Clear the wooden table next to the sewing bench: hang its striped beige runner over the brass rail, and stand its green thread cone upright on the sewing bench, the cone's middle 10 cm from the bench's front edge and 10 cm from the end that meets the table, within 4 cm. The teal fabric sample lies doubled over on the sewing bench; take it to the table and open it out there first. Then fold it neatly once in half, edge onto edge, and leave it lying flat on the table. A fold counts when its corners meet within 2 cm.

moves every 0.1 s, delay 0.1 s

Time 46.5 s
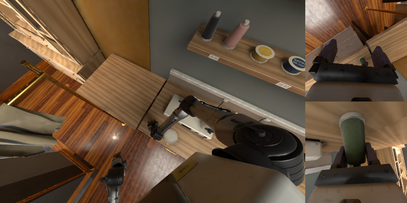C568 R499729294478576561406500466047e558640303 L447693223481596520464475590094e460643132 E466569

hold
hold
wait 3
R500500500500500500533
hold
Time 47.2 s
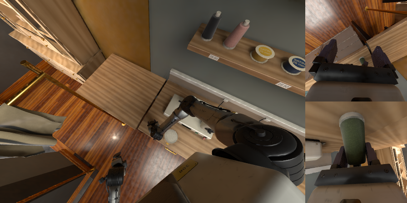C568 R499729294478576561406500466047e558640303 L447693223481596520464475590094e460643132 E466569

hold
hold
hold
hold
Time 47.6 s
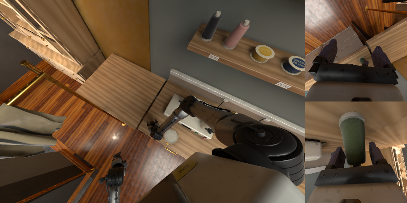C568 R499729294478576561406500466070e558640303 L447693223481596520464475590094e460643132 E466569

hold
R500497498
R501493495
R503488491
